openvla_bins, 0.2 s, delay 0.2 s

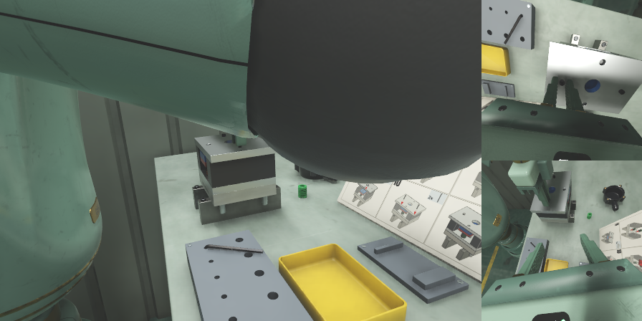R 131 -87 411, -36 55 76, 81 -22 55, 70. L -3 -43 563, 7 96 27, -26 -25 93, 16. Base. Camera 287, -7 -96 -27

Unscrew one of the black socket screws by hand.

128 128 128 128 128 128 161 129 128 128 134 206 150 37 128 128 128
